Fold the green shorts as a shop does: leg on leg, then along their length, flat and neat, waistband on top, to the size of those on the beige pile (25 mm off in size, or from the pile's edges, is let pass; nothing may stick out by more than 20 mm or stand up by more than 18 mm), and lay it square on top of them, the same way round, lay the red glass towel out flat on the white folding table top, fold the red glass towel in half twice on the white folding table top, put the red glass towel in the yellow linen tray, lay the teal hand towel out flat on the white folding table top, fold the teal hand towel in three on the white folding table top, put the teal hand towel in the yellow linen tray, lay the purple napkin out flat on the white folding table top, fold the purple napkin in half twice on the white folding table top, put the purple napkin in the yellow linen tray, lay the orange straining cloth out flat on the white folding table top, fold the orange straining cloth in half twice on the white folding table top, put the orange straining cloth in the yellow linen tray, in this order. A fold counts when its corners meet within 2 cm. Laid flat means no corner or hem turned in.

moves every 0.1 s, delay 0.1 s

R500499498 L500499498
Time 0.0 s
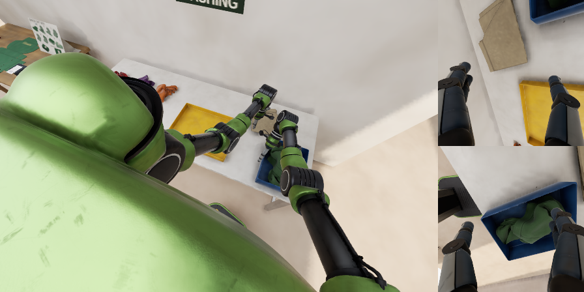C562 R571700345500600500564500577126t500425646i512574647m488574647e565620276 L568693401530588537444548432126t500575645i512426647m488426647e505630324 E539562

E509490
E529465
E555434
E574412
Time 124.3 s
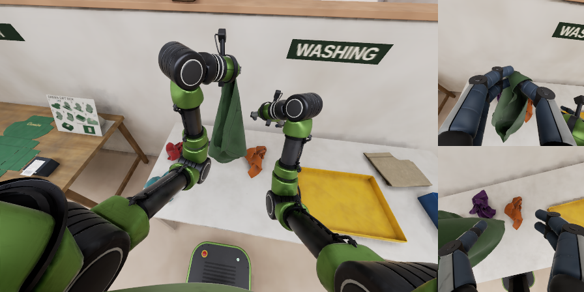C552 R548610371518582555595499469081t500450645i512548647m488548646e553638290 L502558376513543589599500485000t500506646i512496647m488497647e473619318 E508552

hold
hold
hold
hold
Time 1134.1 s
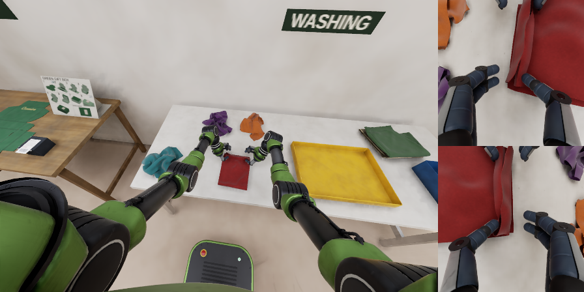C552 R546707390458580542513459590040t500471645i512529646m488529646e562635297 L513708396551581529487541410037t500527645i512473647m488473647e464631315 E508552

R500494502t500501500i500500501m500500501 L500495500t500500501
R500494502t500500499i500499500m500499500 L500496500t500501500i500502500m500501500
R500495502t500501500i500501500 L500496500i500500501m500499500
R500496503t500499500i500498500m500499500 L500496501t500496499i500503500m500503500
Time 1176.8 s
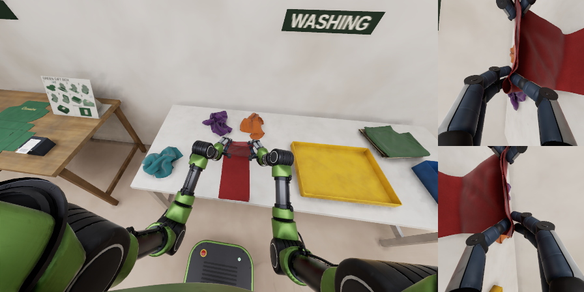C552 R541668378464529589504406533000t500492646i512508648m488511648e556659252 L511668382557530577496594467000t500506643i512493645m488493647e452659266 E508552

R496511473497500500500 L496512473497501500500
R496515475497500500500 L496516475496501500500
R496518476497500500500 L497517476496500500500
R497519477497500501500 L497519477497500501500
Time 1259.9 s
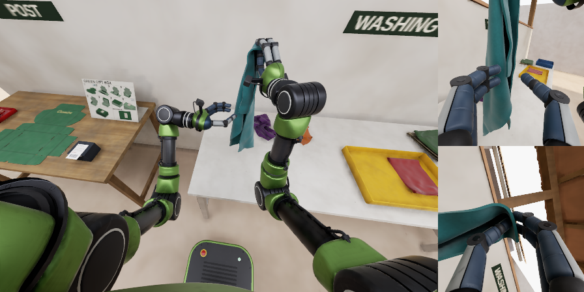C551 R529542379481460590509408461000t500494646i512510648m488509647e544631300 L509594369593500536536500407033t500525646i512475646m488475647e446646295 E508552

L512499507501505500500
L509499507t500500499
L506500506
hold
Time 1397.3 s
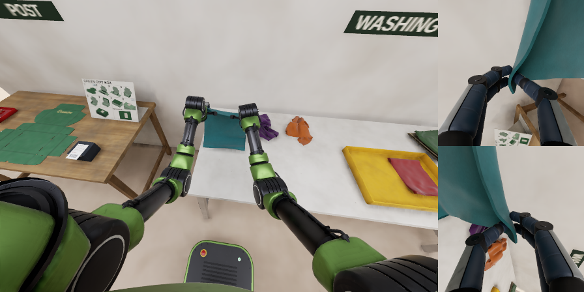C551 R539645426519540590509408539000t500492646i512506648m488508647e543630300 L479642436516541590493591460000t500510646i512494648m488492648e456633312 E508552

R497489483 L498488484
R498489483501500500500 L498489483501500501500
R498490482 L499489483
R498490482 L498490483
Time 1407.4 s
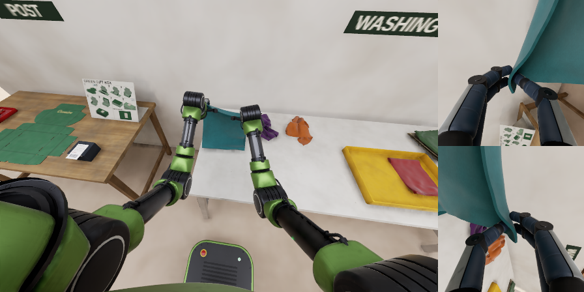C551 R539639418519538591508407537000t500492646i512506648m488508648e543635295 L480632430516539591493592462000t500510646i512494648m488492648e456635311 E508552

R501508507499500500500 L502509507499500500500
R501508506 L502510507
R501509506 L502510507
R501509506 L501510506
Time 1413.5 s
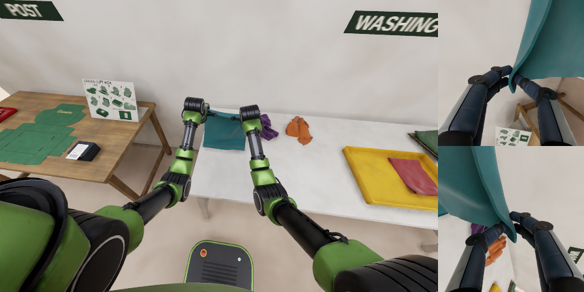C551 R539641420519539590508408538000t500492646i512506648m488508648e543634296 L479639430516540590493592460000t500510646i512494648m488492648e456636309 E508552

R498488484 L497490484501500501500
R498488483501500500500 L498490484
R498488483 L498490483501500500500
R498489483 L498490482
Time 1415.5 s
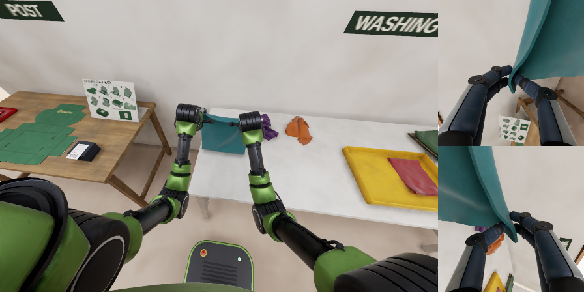C551 R536632401519536591508407535000t500492646i512506648m488508648e542642285 L476631411516537591493593463000t500510646i512494648m488492648e454644297 E508552

R503500516 L503499517
R504502516 L503501516
R504503516 L503504515
R503506515499500500500 L503507515499500500500
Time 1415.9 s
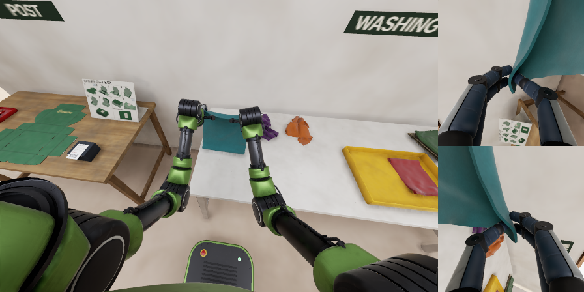C551 R537632407519537591507407536000t500492646i512506648m488508648e542639289 L477631418516538591493592462000t500510646i512494648m488492648e455641302 E508552

R502508515 L503508514
R503511514 L503509514
R503511513499500501500 L503510514
R503511513 L503511513499500501500
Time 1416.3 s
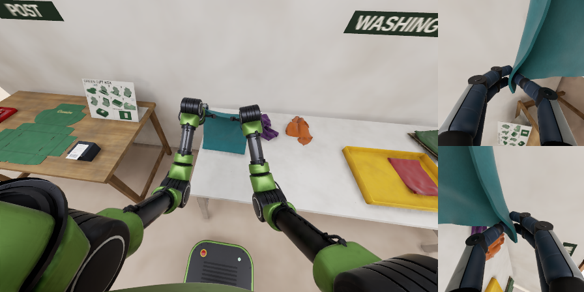C551 R538635413519538590507408537000t500492646i512506648m488508648e543637293 L478634423516539590493592461000t500510646i512494648m488492648e455639305 E508552

R503510513 L503511513
R503511512 L503512512
R503512512499500500500 L502513512
R502513511 L502513511499500500500
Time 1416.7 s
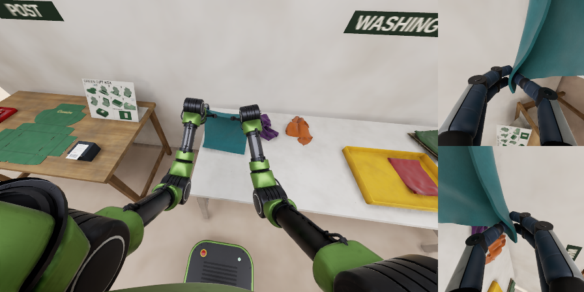C551 R538640418519539590508408538000t500492646i512506648m488508648e543635295 L479639428516540590492592461000t500510646i512494648m488492648e456637308 E508552

R502513511 L502512511
R502511509 L502510509
R502508506 L502508506
R501504503
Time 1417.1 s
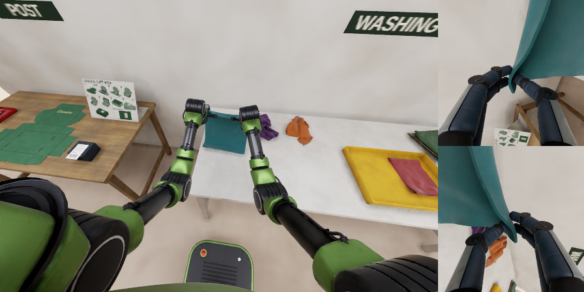C551 R539644422519540590508408539000t500492646i512506648m488508648e543633297 L480643432516541590492591460000t500510646i512494648m488492648e456636309 E508552

L501501500
hold
hold
hold
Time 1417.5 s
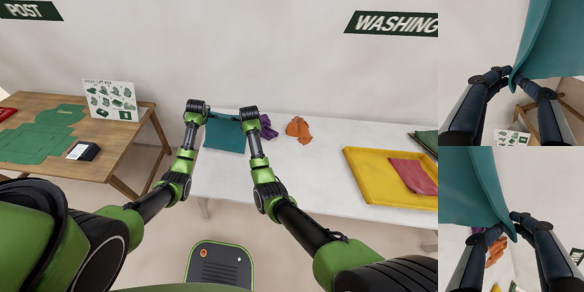C551 R539645423519540590508408539000t500492646i512506648m488508648e543633298 L480644433516541590492591460000t500510646i512494648m488492648e456636310 E508552

hold
hold
hold
hold
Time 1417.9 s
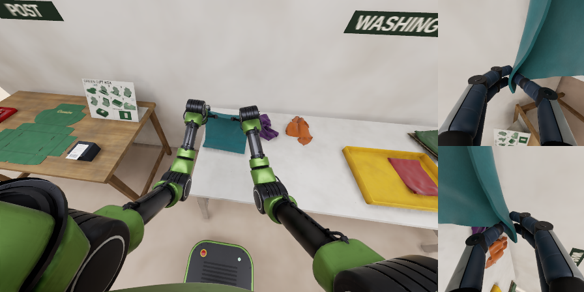C551 R539645423519540590508408539000t500492646i512506648m488508648e543633298 L480644433516541590492591460000t500510646i512494648m488492648e456636310 E508552

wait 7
R500498497 L500498498
R500497496 L499496497
R499495494 L499493495
R499493493 L498491493
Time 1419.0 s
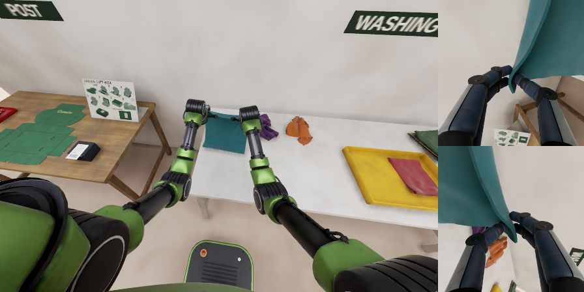C551 R539645422519540590508408539000t500492646i512506648m488508648e543633297 L480644433516541590492591460000t500510646i512494648m488492648e456636310 E508552

R498492492 L498490492501500500500
R498492492 L498491492
R498493492 L498491492501500499500
R499493491501500500500 L498491493
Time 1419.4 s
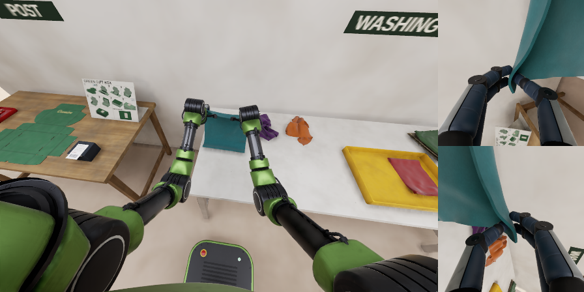C551 R538642420519540590508408539000t500492646i512506648m488508648e543634296 L479641430516541590492591460000t500510646i512494648m488492648e456636309 E508552

R499493491 L498490492
R499492491 L499491492501500500500
R498491492 L499491491
R498491492 L498492491
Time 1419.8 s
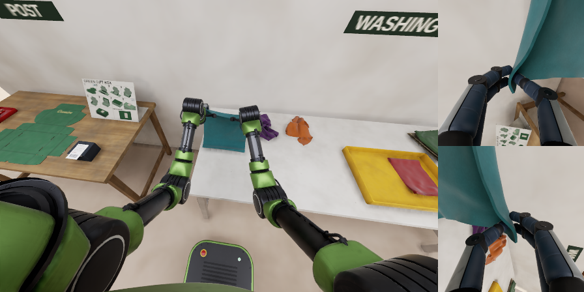C551 R538640417519539590508408538000t500492646i512506648m488508648e543635295 L478638428516540590493592461000t500510646i512494648m488492648e455637308 E508552

R498491491 L498492491
R499493492 L498493492
hold
R500500499 L500499499
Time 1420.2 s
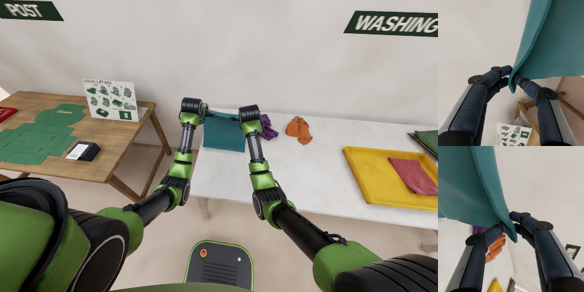C551 R537638415519539590508408538000t500492646i512506648m488508648e543636294 L477636425516539590493592461000t500510646i512494648m488492648e455638307 E508552

R501503503 L500503503
R501506505 L501505505
R501506506 L501506506
R501506506 L502506506
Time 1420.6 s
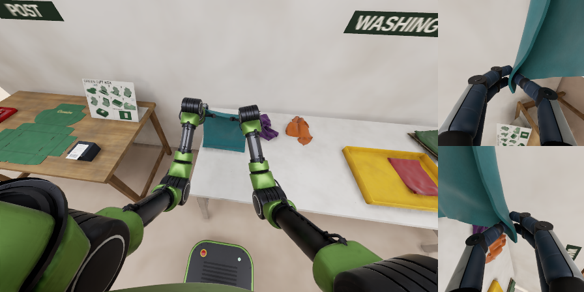C551 R537639416519539590508408538000t500492646i512506648m488508648e543636294 L477637427516539590493592461000t500510646i512494648m488492648e455638307 E508552

R502506506 L502507506
R502507506 L502507506
R502507506 L502507507
R502507506 L502506507499500500500
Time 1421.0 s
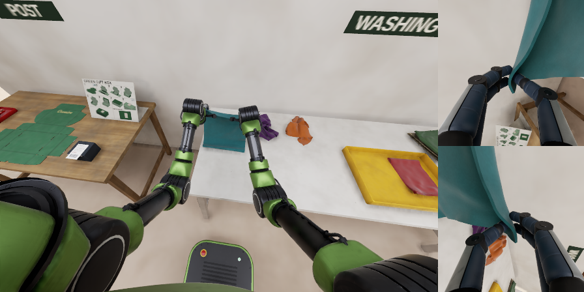C551 R538642419519539590508408538000t500492646i512506648m488508648e543635295 L478640429516539590493592461000t500510646i512494648m488492648e455637308 E508552

R502507506499500500500 L501506506
R502507506 L501506506
R502507506 L501508505
R501507506 L502507505
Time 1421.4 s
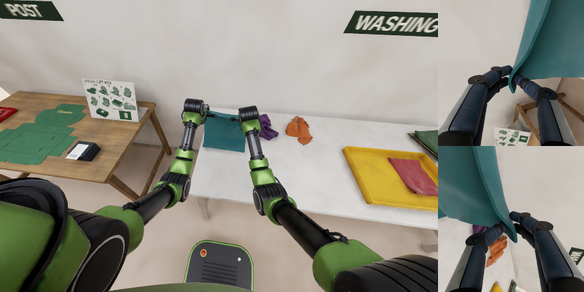C551 R538645421519540590508408539000t500492646i512506648m488508648e543634297 L478642432516540590493592460000t500510646i512494648m488492648e455636309 E508552

R501506505499499501500 L502506504499500500500
R501504503 L501504503
hold
R500500499500500500500
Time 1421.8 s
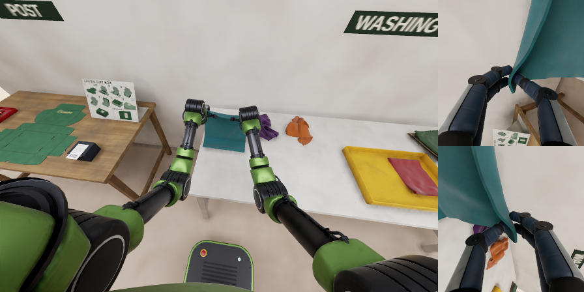C551 R539647423518541589509409540000t500492646i512506648m488508648e543633298 L479645434516541590493591459000t500510646i512494648m488492648e456635310 E508552

R500499499
hold
hold
L501499499
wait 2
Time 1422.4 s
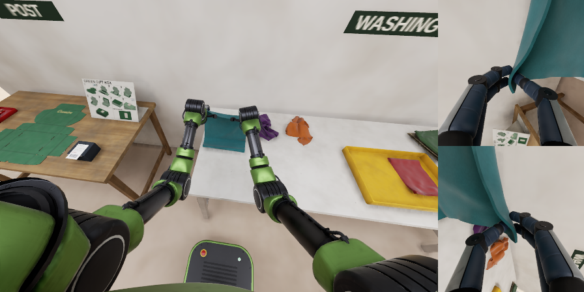C551 R539647423518541589508409540000t500492646i512506648m488508648e543632298 L479645434516541590493591459000t500510646i512494648m488492648e456635311 E508552

hold
hold
hold
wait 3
R501501501501500500500 L500501501
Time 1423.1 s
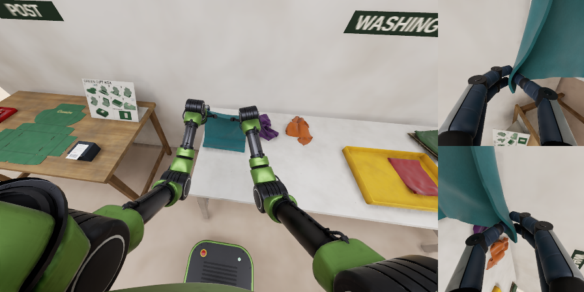C551 R539647423518541589508409540000t500492646i512506648m488508648e543632298 L479645434516541590493591459000t500510646i512494648m488492648e456635311 E508552

R501504504 L501504504501500500500
R502508507502500500500 L502508508502500500500
R502511510503500499500 L502511511503499500500
R502512512503501499500 L502512512504499500500
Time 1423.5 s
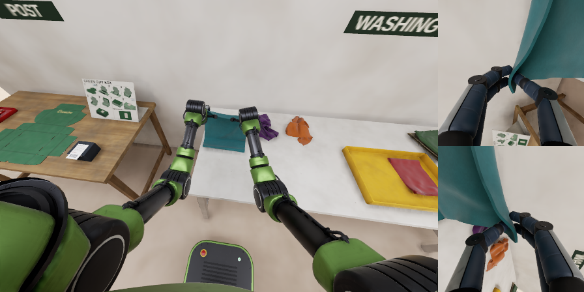C551 R539649426518540590508408539000t500492646i512506648m488508648e543632299 L479647436516540590493592461000t500510646i512494648m488492648e456635311 E508552

R502513513503501499500 L502513512504500500500
R502512512503500499500 L503513512503500500500
R502513512504500499500 L502513512503500500500
R502513511504500500500 L503513511503500500500
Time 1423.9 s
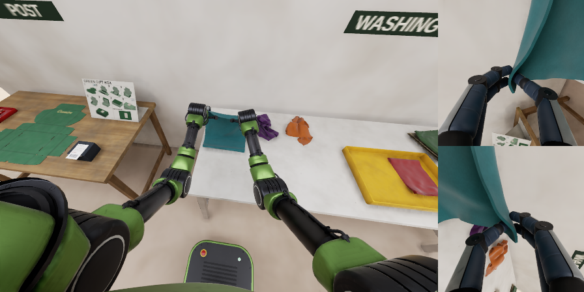C551 R540654430520536591507407535000t500492646i512506648m488508648e543630300 L480652441516536592493593464000t500510646i512494648m488492648e456634312 E508552

R502513512504500500500 L502513511504500500500
R502513512503500500500 L502513511
R503513512503500499500 L502513512503500499500
R503513511503500499500 L502513512503500499500
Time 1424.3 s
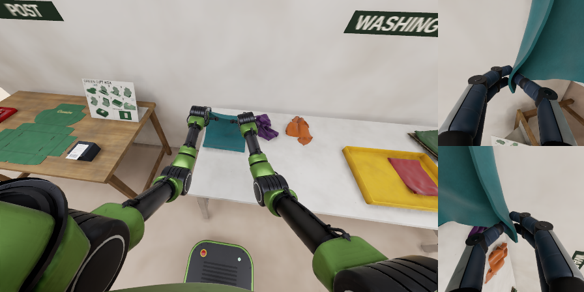C551 R540659435520532593507405531000t500492646i512506648m488508648e543628302 L481657446516533593493594468000t500510646i512494648m488492648e456632314 E508552

R503513511 L502513512503500499500
R502513512503500500500 L502513511503500500500
R502513512 L502514511503500500500
R502513511503500500500 L501514511503500500500
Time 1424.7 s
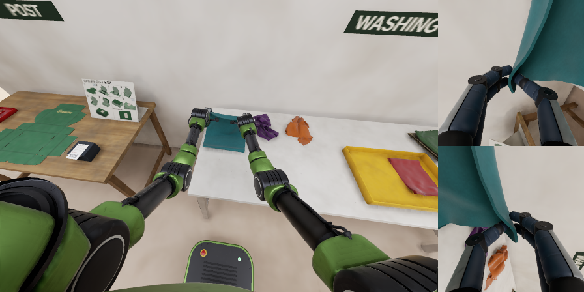C551 R541664440520529594506404528000t500492646i512506648m488508648e543625306 L481662450516529594494596471000t500510646i512494648m488491648e457629317 E508552

R502513510503500499500 L501513511503500499500
R501514507 L501514507
R501513502 L500513502
R500509494498500501500 L499510494498500501500
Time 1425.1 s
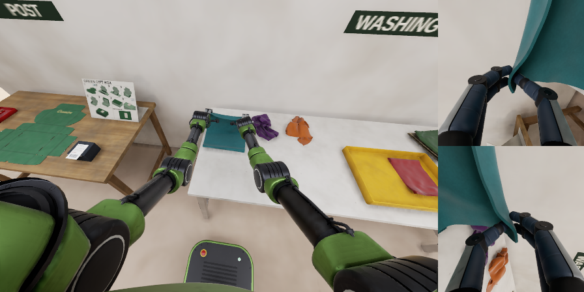C551 R541669444521526594505403525000t500492646i512506648m488508648e543619311 L482667454516526595495596474000t500510646i512494648m488491648e457626320 E508552

R499504486496500501500 L498505486496500501500
R498502480495500501500 L498501481495500501500
R497502478495499501500 L498502478495500501500
R497502480495499501500 L498502479495500501500
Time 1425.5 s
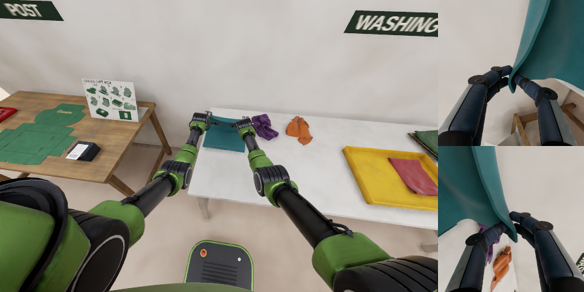C551 R541671439520530593507405529000t500492646i512506648m488508648e543622308 L481669450516531594494595470000t500510646i512494648m488491648e457628318 E508552

R498504482494500501500 L498505480494500501500
R498507483494500501500 L498507482494500501500
R498509484494500501500 L498509484494500501500
R498510484494500502500 L498511485494500501500
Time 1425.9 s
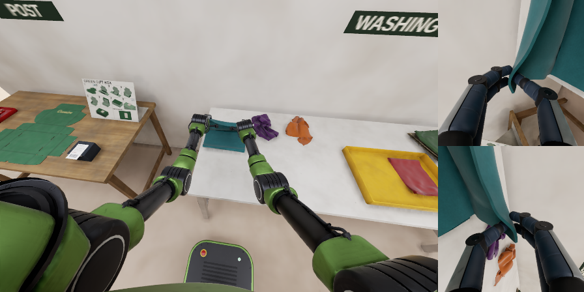C551 R540674434519537591507407536000t500492646i512506648m488508648e543627304 L480672444516537591493593463000t500510646i512494648m488492648e456632314 E508552

R498510485495500502500 L498511485494500501500
R499512486494500501500 L498511485495500501500
R499513487494500501500 L498512485495500501500
R498512487494500501500 L498513486494500501500
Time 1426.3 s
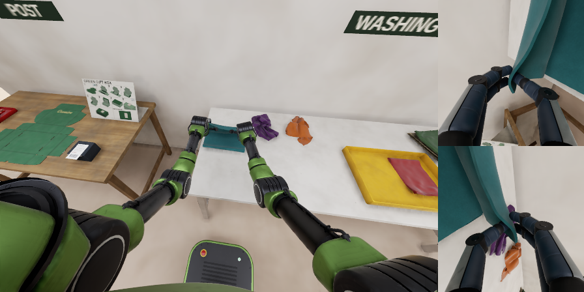C551 R539678429519544588509410543000t500492646i512505648m488508648e544629302 L480676439515544589492590457000t500510646i512494648m488492648e456634312 E508552

R498512486495500501500 L498513486494500501500
R498512487495500501500 L498513486495500501500
R498513487495500501500 L498513486495500501500
R498514487495500501500 L498514487495500501500
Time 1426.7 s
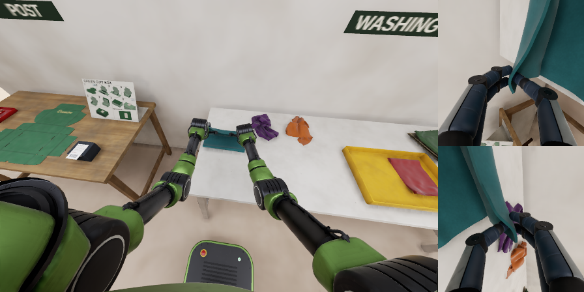C551 R538683425518549585510413548000t500492646i512505648m488508648e544631300 L479681434515550586491587451000t500510646i512494648m488492648e456636310 E508552

R499514488495500501500 L498514487495500501500
R499511490496500501500 L499512489495500501500
R499508492496500501500 L499508492
L500504495
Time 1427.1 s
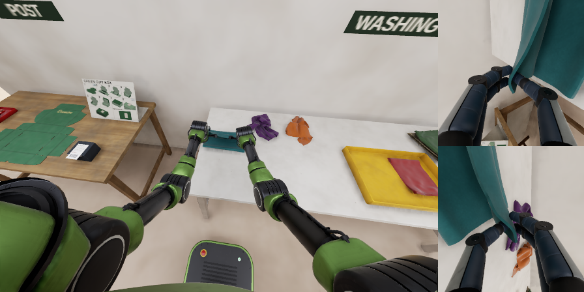C551 R538688421517554582511416553000t500492646i512505648m488508648e544631299 L478686430514555582490584446000t500510646i512494648m488492648e455637308 E508552

L500501497499500500500
hold
L500499499
hold
hold
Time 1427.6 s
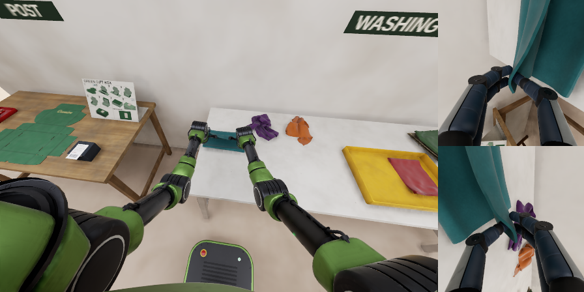C551 R538689420517556581512417555000t500492646i512505648m488508648e544631299 L478687430514556582490583445000t500510646i512494648m488492648e455637308 E508552

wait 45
R500500497 L500500498
R500501496 L499502496499500500500
R500503494498500501500 L499504494498500501500
R500505492 L498506493498500501500
R500507491497501501500 L498507492497500501500
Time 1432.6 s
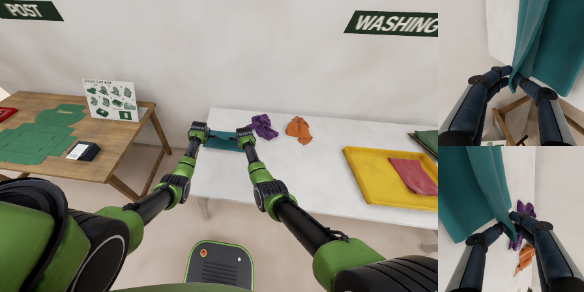C551 R537689420517556581512417555000t500492646i512505648m488508648e544632299 L478688429514557581490582444000t500510646i512494648m488492648e455637308 E508552

R500508491497501500500 L498508492497500500500
R500507491497500500500 L498508492497500500500
R500507491497500501500 L499508492497500500500
R499506492497500501500 L499507492497500501500
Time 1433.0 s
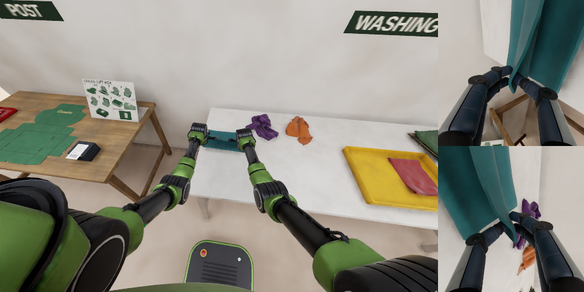C551 R537692417517559579513419558000t500492646i512505648m488508648e544633298 L477691427514560579489580441000t500510646i512494648m488492648e455638307 E508552

R499506492497500501500 L499507492497500501500
R499506492497500501500 L499507492497500501500
R499507492497500501500 L499507491497500500500
R500507492497500500500 L499507492497500500500
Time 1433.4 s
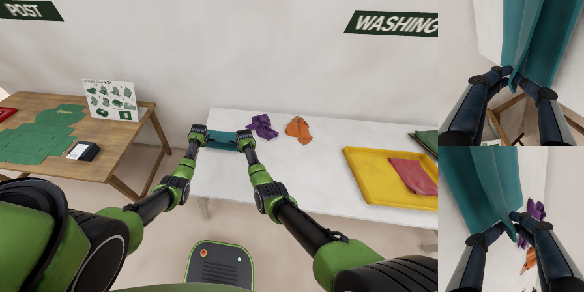C551 R537695414516562576514422561000t500492646i512505648m488508648e544633297 L477694424513563577489578438000t500510646i512494648m488492648e455638307 E508552

R500507492497500500500 L499508492
R499506492 L499508493498500501500
R499506492498500501500 L499508492498500501500
R499505493498500501500 L499505493498500501500
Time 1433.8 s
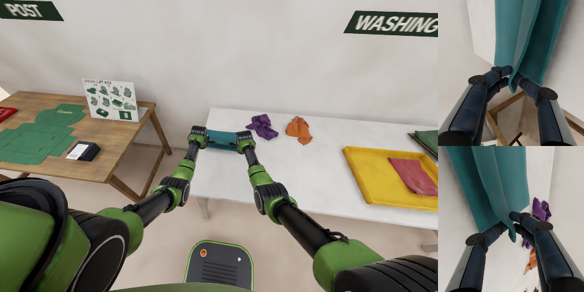C551 R537698412516565574514424563000t500492646i512505648m488508648e544634297 L476698422513565575489576436000t500510646i512494648m488492648e455639306 E508552

R500504495 L499504494498500500500
R500502496
hold
hold
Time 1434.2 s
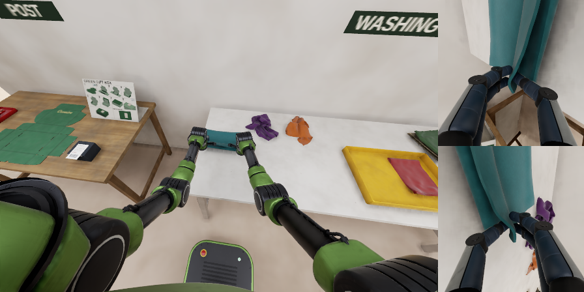C551 R536700411516566573514425565000t500492646i512505648m488508648e544634296 L476699420513567573488574434000t500510646i512494648m488492648e455639305 E508552

hold
R500500498 L500500498
R500501497 L500501497
R500503496 L500503496
R500504496499500500500 L500503495
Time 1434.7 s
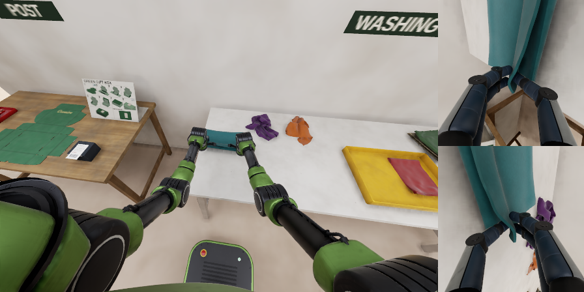C551 R536700410516566573514425565000t500492646i512505648m488508648e544634296 L476700420513567573488574434000t500510646i512494648m488492648e454639305 E508552

R500504495 L500504495
R500503495 L500504494
R500503495 L500503495
R500502496 L501502496
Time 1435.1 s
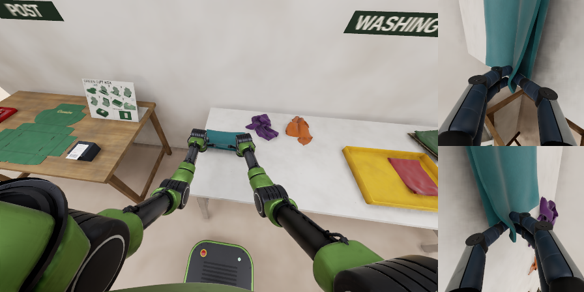C551 R536702409516567572514426566000t500492646i512505648m488508648e544635295 L476702418513567573488574434000t500510646i512494648m488492648e454640304 E508552

hold
hold
hold
R501498501t500516493 L500498500m500514494
R501496502t500512495i500490495m500491496 L501496502t500487494i500510495m500511495
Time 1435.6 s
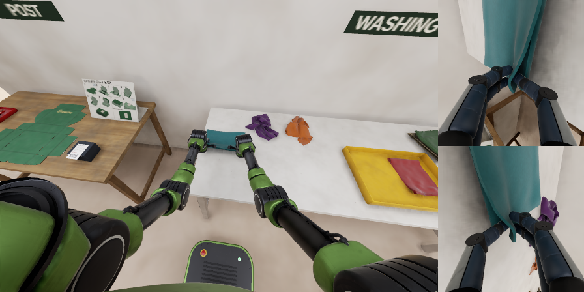C551 R536702408516567572514426566000t500492646i512505648m488508648e544635295 L476702418513567573488574434000t500510646i512494648m488492648e454641303 E508552

R502493505t500498498i500503498m500502498 L501494504t500500498i500496498m500498498
R502491506500499500500t500499499m500500499 L501492506t500500499i500497499m500499499
R502491506t500489499i500511499m500509499 L501492505t500510499i500488499m500490499
R501493504t500479500i500521499m500519499 L501493504t500520500i500479499m500480499
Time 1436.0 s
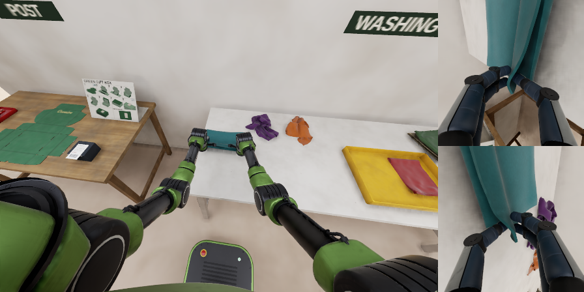C551 R537700410515567573514426566001t500491645i512508646m488509647e544634297 L476701419513567573488574434002t500510645i512491647m488490647e455640305 E508552

R501495502t500480500i500520500m500519500 Li500481499m500482499
Rt500489500i500512500m500512500 Lt500510500i500489500m500489500
hold
Rt500501500 Lt500499500
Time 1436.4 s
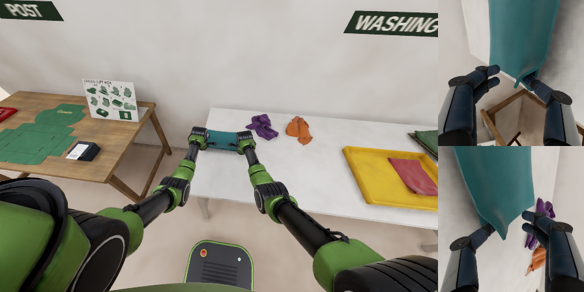C551 R537699411515567573514426566038t500472645i512527646m488526646e544633298 L476699420513567573488574434038t500528645i512473646m488473646e455639306 E508552

Lm500501500
Li500501500
hold
R500499497 L500499497
R499499495 L500499495
R499499492 L499499491
R498499490 L499499489
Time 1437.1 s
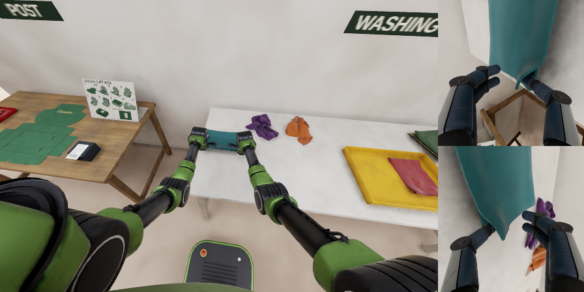C551 R537699411515567573514426566037t500473645i512527646m488526646e544633297 L476699420513567573488574434036t500527645i512474646m488474646e455639305 E508552

R498499488 L498499488
R498500487 L498498488
R499499487 L498499488
R499499487 L498499487t500499500
